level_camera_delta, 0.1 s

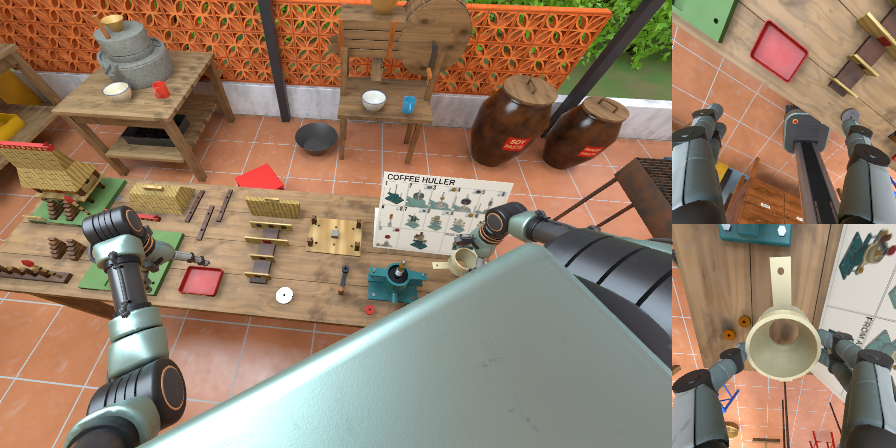R 419 776 361, 0 100 0, -3 0 100, 69, tips 0 -45 145, 12 41 146, -12 40 147. L -429 669 268, 0 100 0, 90 0 44, 126, tips 0 75 145, 12 -74 147, -12 -74 147. Base. Head -26 57. Camera 1680, 0 84 54, 100 0 0

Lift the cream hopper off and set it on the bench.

R539532488500497499485t500530494i500475496m500476496 L500500500500500500500 B500500500
